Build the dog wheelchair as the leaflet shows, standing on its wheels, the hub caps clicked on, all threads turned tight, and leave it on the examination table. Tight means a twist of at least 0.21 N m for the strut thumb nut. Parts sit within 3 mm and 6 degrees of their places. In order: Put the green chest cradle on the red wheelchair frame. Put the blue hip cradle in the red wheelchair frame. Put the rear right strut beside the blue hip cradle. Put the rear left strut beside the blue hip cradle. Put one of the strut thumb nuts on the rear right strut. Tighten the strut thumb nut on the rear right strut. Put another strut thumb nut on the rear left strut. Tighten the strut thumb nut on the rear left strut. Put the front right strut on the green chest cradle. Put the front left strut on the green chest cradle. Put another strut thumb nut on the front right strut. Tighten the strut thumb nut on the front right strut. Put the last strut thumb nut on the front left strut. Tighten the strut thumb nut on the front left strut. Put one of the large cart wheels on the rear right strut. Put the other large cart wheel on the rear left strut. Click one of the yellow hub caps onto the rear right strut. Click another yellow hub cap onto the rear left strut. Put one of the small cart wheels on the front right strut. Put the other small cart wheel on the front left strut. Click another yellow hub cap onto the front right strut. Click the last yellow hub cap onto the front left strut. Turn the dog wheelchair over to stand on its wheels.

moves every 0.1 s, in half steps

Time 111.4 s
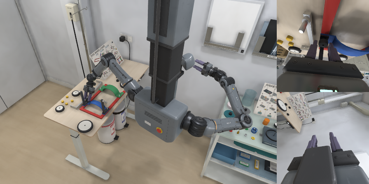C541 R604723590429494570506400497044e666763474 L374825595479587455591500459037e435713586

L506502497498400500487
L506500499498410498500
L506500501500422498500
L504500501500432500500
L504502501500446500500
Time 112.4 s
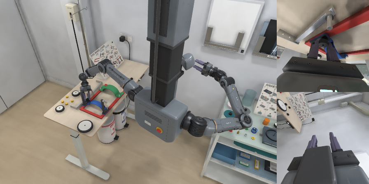C541 R604723590429494570506400497044e666763474 L375825595507587450599500515029e429724587

L496502499500580500500
L494502499500588498500
L494502501500592498500
L496502501500592498500
L495502503500592498500
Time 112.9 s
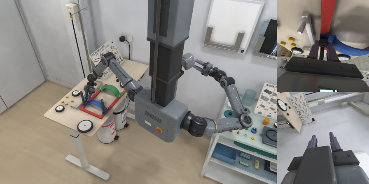C541 R604723590429494570506400497044e666763474 L374825595468587462577501436029e437709585

L497502504498588498500
L497502504498582500500
L497500504498572500500
L500500502498564498510
L500500502498558498508e500484484
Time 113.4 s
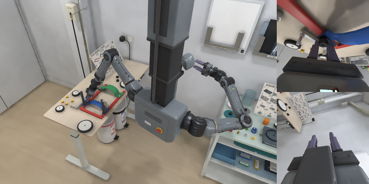C541 R604723590429494570506400497044e666763474 L373825596450586494513500401029e443699583

L500500502498548500500
L500500500500528500500
hold
L500500500
hold
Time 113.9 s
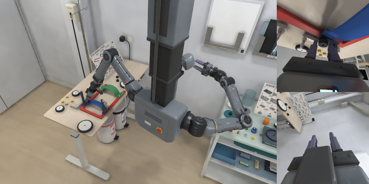C541 R604723590429494570506400497044e666763474 L373825597450587506489501401037e442698580

hold
hold
L500500498498476500500
L500500498498448500500
L500500498500434500500
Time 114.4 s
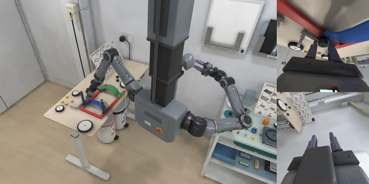C541 R604723590429494570506400497044e666763474 L373825596451587492515500401037e443699582

L501500496500426500500
L501500494500414500500
L503500494500404500500
L505500497500398500500
L506500497500394500500
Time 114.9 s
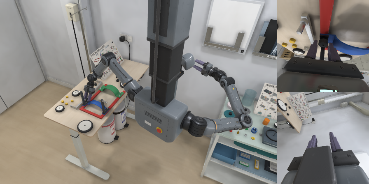C541 R604723590429494570506400497044e666763474 L374825595475587457586500449037e437710586

L506502497498396500500
L506502497498402500488
L506500499500410500500
L506500501500420500500
L504502501500432500500
